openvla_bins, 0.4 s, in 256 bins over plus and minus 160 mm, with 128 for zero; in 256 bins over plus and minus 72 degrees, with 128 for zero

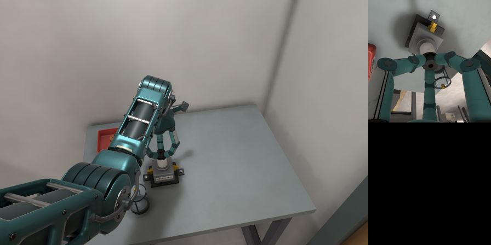R -68 84 755, 2 82 57, 13 56 -82, 20, tips 0 -16 150, 16 9 152, -17 10 152. Base. Camera 716, -1 -71 -71

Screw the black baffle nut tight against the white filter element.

128 127 128 129 138 138 9 128 128 128 128 128 128 128 128 128 128 128 128
